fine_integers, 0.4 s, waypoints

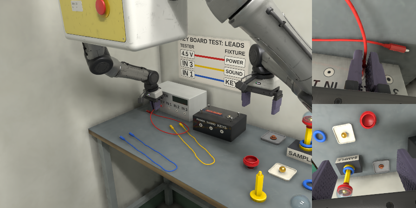R 398 -185 250, 0 0 -100, 0 100 0, 94. L 486 435 49, 17 0 -99, 0 100 0, 10. Camera -451 -607 655, 62 68 -39, 72 -69 -7
39771,-18450,24969,-5,-31409,2,9400,48617,43491,4881,0,29711,-45,980

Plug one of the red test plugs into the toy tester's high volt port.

39909,-18485,25023,-10,-31420,3,9400,49732,43354,5199,13,29639,-65,0
